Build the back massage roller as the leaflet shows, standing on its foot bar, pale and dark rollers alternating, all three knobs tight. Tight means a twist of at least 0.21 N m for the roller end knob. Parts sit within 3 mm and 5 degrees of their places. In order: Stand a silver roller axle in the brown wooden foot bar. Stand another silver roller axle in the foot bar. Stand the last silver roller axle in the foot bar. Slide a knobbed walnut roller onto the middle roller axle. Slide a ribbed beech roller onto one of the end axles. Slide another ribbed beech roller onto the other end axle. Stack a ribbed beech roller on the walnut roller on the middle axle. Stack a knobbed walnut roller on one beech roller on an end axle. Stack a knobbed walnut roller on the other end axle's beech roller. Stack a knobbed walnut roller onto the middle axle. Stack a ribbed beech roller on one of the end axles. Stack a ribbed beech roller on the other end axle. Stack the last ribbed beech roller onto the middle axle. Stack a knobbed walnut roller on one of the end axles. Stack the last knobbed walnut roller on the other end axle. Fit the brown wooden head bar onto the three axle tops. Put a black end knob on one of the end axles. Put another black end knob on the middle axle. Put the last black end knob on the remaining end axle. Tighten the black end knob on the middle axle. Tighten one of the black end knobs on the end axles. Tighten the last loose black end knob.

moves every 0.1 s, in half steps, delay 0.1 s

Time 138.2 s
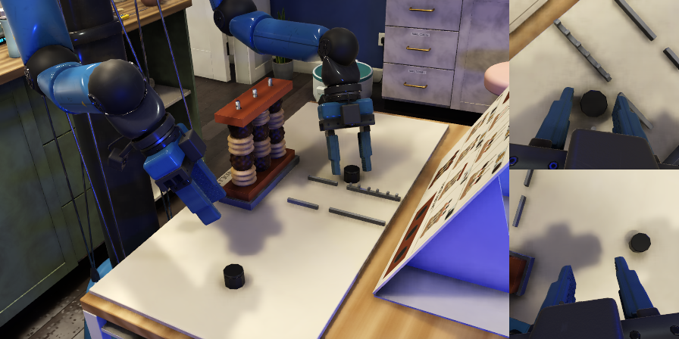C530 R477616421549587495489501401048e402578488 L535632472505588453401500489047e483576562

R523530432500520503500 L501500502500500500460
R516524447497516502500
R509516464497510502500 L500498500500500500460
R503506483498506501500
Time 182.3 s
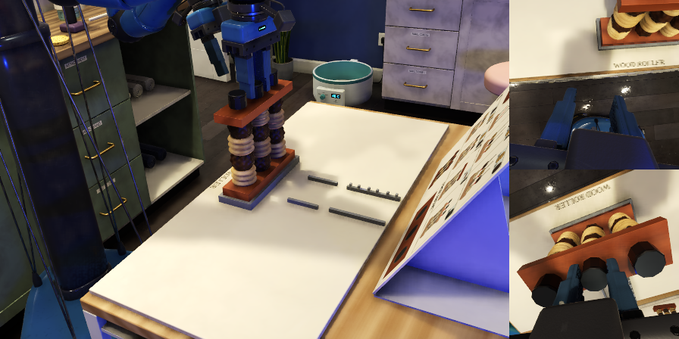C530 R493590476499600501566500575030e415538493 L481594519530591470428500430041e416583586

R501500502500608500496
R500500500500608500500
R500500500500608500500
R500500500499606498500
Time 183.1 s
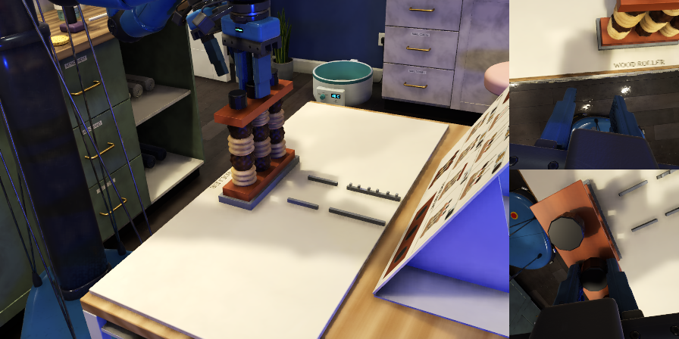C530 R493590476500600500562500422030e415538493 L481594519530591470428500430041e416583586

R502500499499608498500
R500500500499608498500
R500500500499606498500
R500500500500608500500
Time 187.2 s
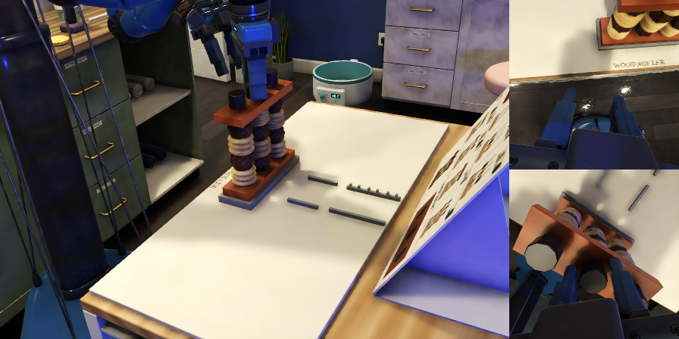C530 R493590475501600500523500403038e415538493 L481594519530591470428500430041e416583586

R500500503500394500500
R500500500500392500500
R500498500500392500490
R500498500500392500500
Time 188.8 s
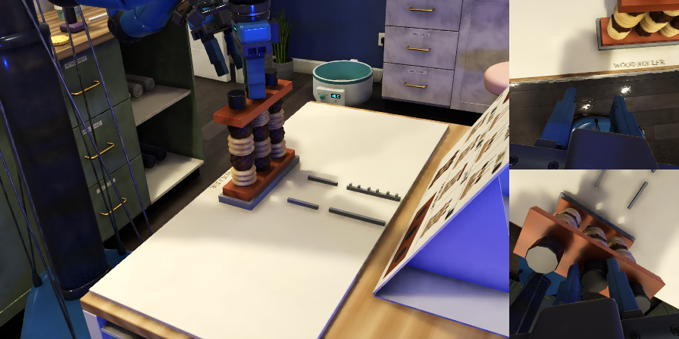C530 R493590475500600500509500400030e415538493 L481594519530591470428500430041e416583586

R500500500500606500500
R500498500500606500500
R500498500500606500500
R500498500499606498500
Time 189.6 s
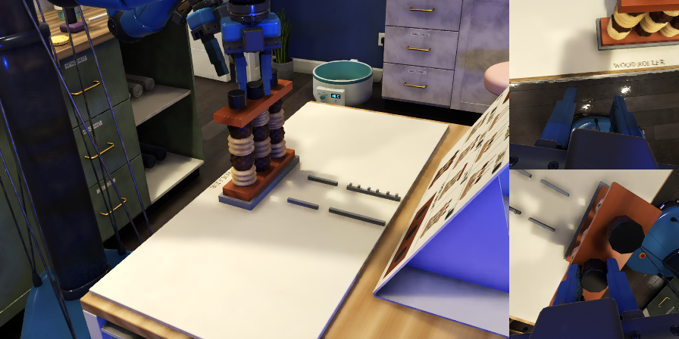C530 R493590475499600499400499497030e415538493 L481594519530591470428500430041e416583586

R501500502500606500500
R500500500499606498500
R500498500499600498492
R500498500500572500500
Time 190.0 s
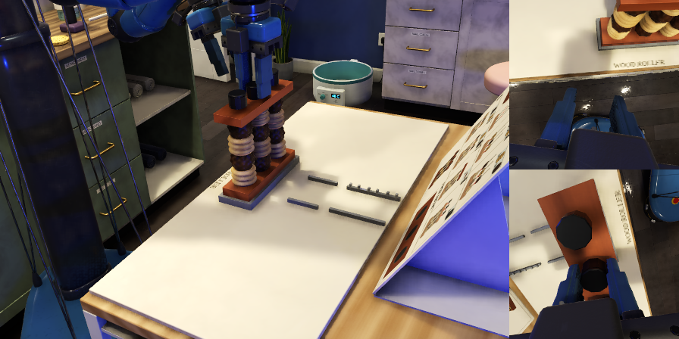C530 R492590475499600500429500571031e415538493 L481594519530591470428500430041e416583586

R500498500500542500500
R500500500500530500500
R500500500500526500500
R500500500500526500500
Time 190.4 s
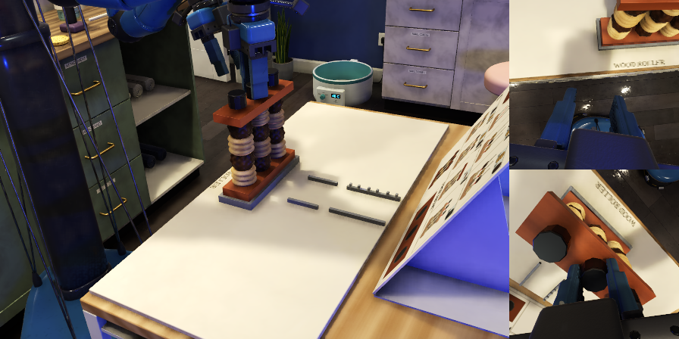C530 R493590476499600500463499593030e415538493 L481594519530591470428500430041e416583586

R500500500500528500504
R500500500500528500500
R499500498500528500500
R499500498500530500500
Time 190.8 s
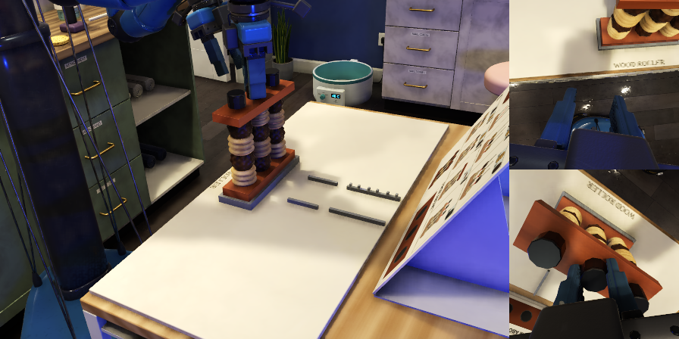C530 R493590476499600500480500598030e415538493 L481594519530591470428500430041e416583586

R500500500500526500500
R500500500500516500500
hold
hold
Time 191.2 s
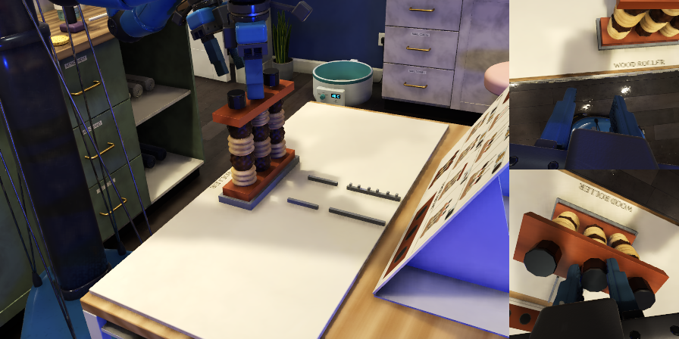C530 R493590476499600501496499600030e415538493 L481594519530591470428500430041e416583586

R500500500500498500500
R500500500500492500515
R500500500500494500512
hold
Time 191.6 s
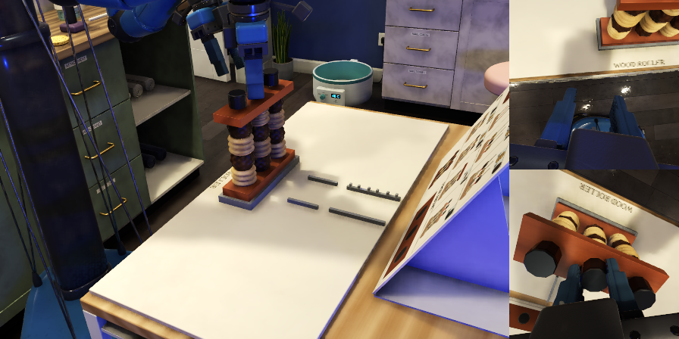C530 R493590476499600501494499600030e415538493 L481594519530591470428500430041e416583586

hold
hold
hold
R498498501
R497492500
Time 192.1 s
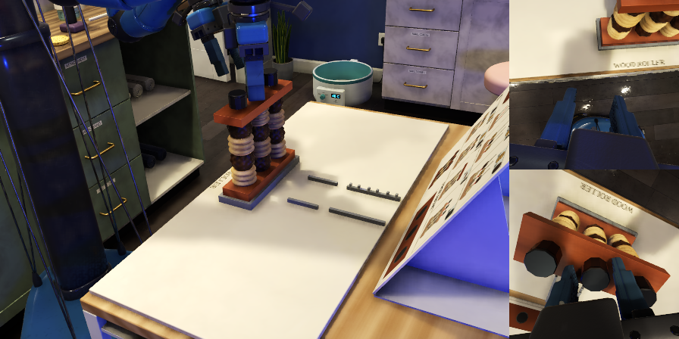C530 R493590476499600501493499600042e415538493 L481594519530591470428500430041e416583586

R499484498
R501474502500498500500
R506466508500494500500
R510470520500486500500
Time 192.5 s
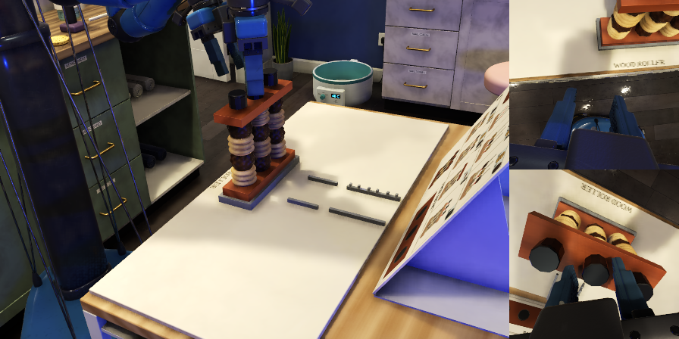C530 R493587476499600501493499600042e416538493 L481594519530591470428500430041e416583586

R515480531500480500500
R521492539500476500500
R523498543500472500500
R519500538500478500500
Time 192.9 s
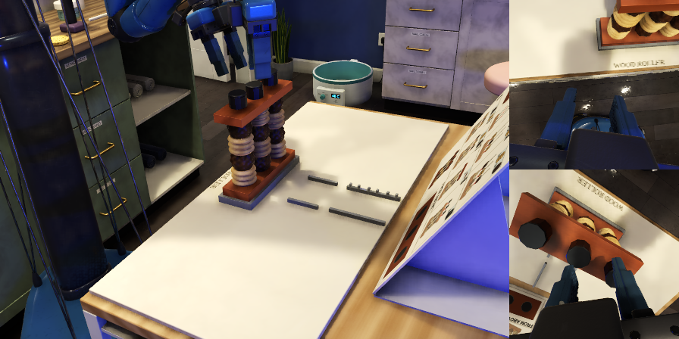C530 R496582482499600500479499598042e418534496 L481594519530591470428500430041e416583586

R514500527500486500500
hold
R501498502
hold
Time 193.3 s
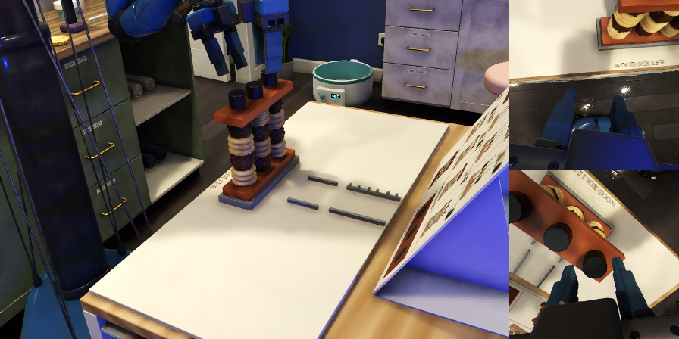C530 R499583488499600500467499594042e421530499 L481594520530591470428500430041e416583586

hold
R501504502
R501510502
R501518502
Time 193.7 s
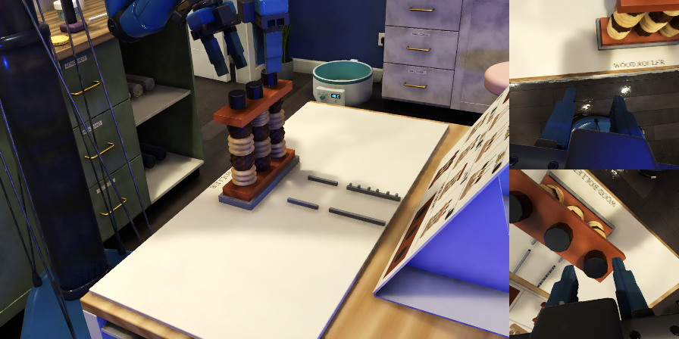C530 R499583487499600500467499594042e421529499 L481594519530591470428500430041e416583586

R500526500
R500524500
R499518498500492500496
R500510500499454498500
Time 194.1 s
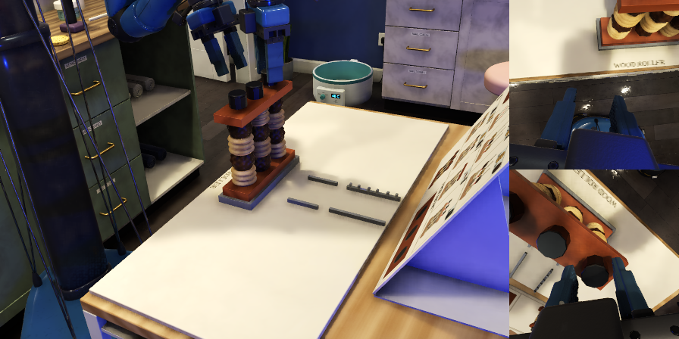C530 R499588488499600500467499594042e421529499 L481594519530591470428500430041e416583586

R500502500500416500500
R498500501500400500500
R500498500502398499500
R500500500500398500500
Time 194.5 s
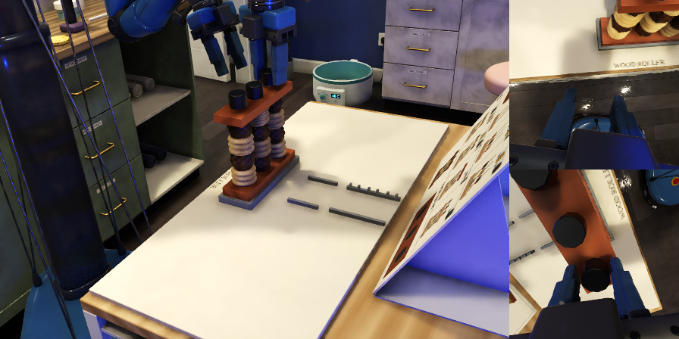C530 R500589487499600499423500564038e421530499 L481594519530591470428500430041e416583586

R500498500500398500500
R500500500500396500500
R499500498500396500500
R497500500500396500500
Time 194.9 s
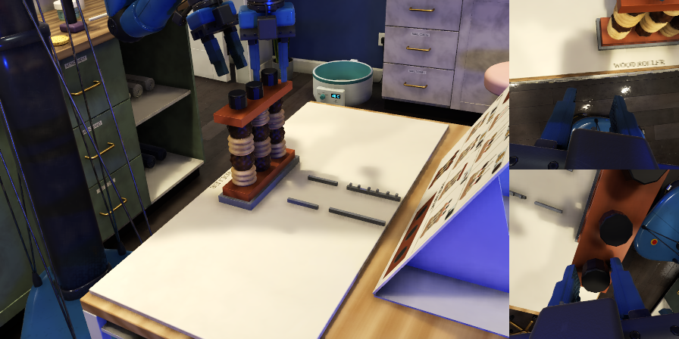C530 R500589487500600499400500491038e421530499 L481594519530591470428500430041e416583586

R497500500500398500500
R498498501500398500500
R500496500500396500500
R501498502500396500500
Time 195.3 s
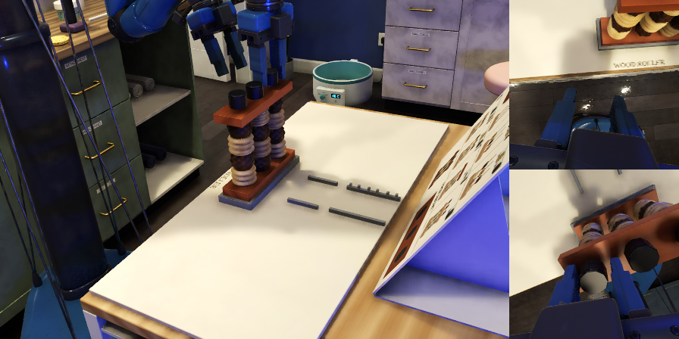C530 R500589487500600499437500423038e420531499 L481594519530591470428500430041e416583586

R501500502500398500500
R500500500500398500500
R500500500500396500500
R498500501500396500500
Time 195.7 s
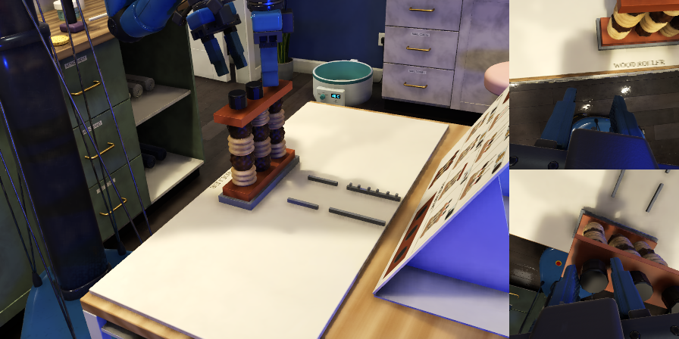C530 R500589487501600500511500401038e420530499 L481594519530591470428500430041e416583586

R498498501500398500500
R498498501500398500500
R500498500500398500500
R500500500500398500500
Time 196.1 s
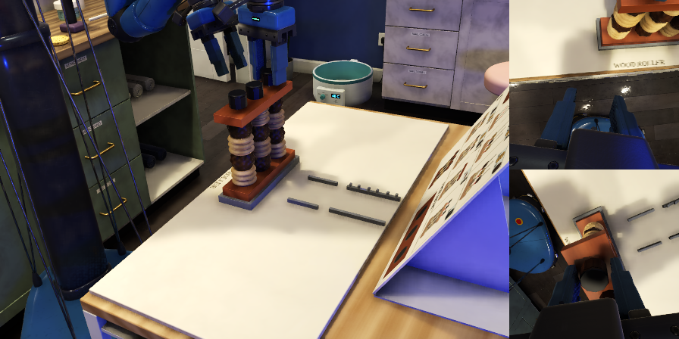C530 R500589488500600501579500438038e420530499 L481594519530591470428500430041e416583586

R500500500500396500500
R500500500500396500500
R502500499500396500500
R500500500500398500500
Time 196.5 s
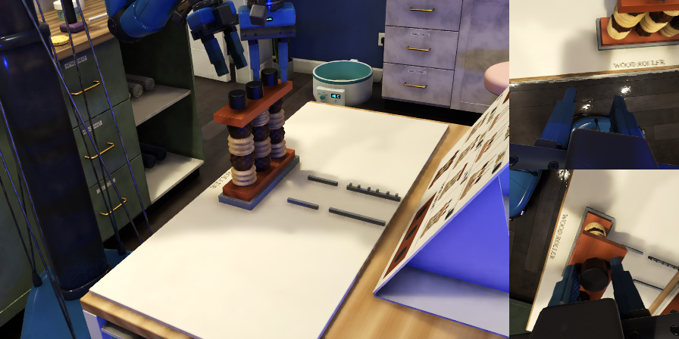C530 R500589488500600501599500513038e421530499 L481594519530591470428500430041e416583586

R498498501500398500488
R500498503500398500500
R500498503502412499500
R500498500502486499500
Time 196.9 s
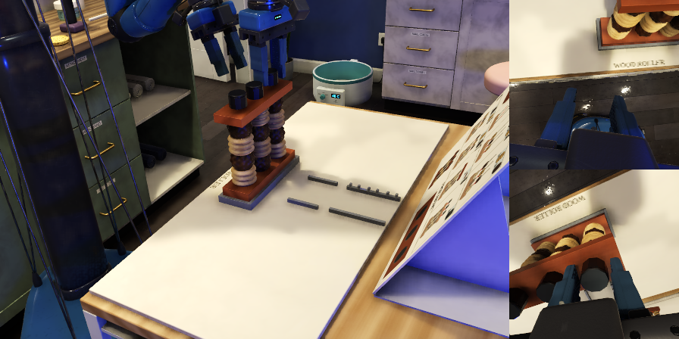C530 R500589488499600500560500580036e421529499 L481594519530591470428500430041e416583586

R499500498500566500500
R499500498500602500500
R500500500500608500500
R500500500498608501500
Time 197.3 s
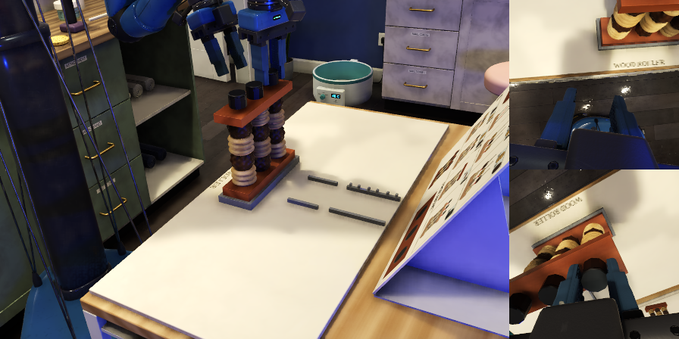C530 R500589488500600501580500559030e421530499 L481594519530591470428500430041e416583586

R500500500498608501500
R499500498498608501500
R497500500500606500500
R497500500500606500500
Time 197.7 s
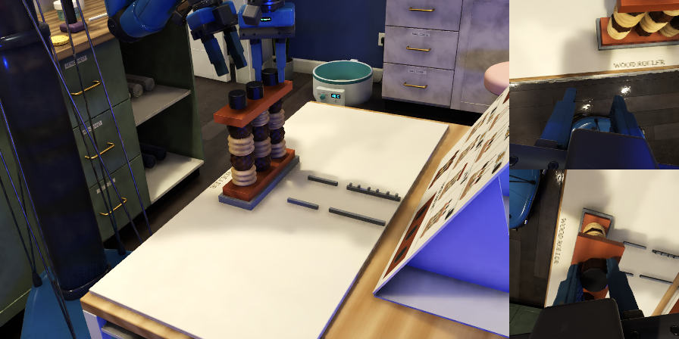C530 R500589488500600501598500481030e421529499 L481594519530591470428500430041e416583586

R500500500498608501500
R500500500498608501500
R500500500500608500500
R500500500500608500500
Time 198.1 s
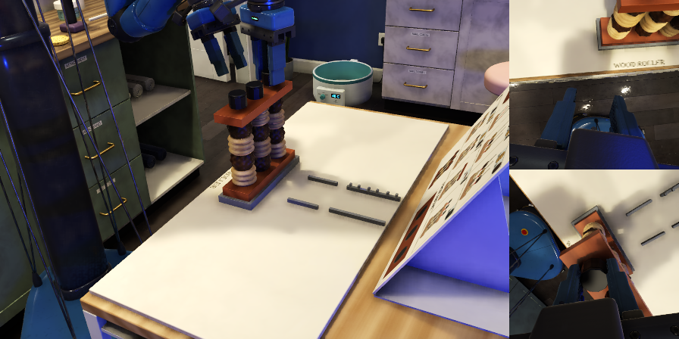C530 R500589488501600500553500415030e421530499 L481594519530591470428500430041e416583586

R500500500500606500500
R499500498500608500500
R499500498500608500500
R499500498500608500500
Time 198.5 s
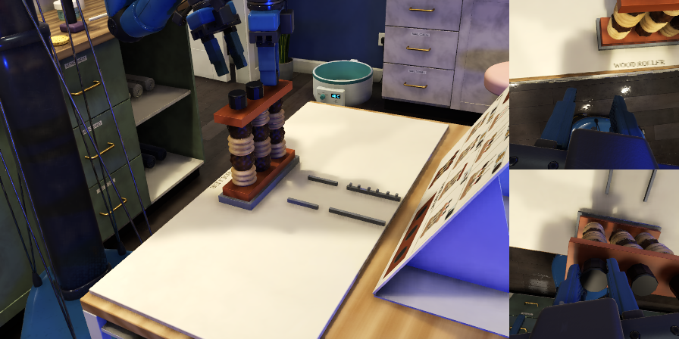C530 R500589487500600500473500404030e421530499 L481594519530591470428500430041e416583586

R500500500498608501500
R500500500498608501500
R500500500500606500500
R499500498500608500500
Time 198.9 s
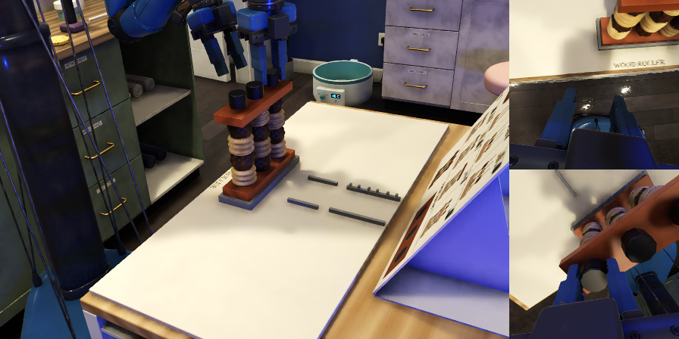C530 R500589487500600500411500455030e421530499 L481594519530591470428500430041e416583586

R499500498498608501500
R499500498498606501500
R499500498500608500500
R499500498500608500500
